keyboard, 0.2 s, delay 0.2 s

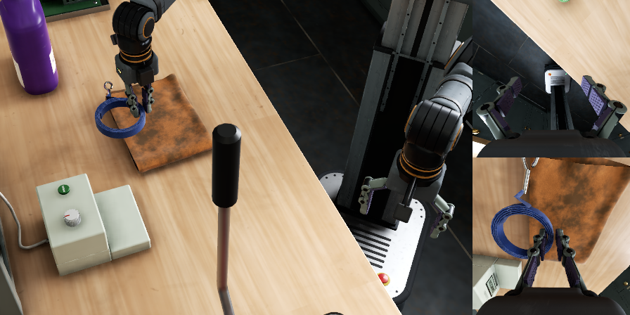R -176 1025 1035, -2 100 0, 85 1 53, 17. L 303 899 648, 0 100 0, -92 0 39, 106. Camera 1103, 3 75 66, 100 -3 0

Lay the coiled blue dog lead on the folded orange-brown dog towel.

R> d23 f8 w3 x8
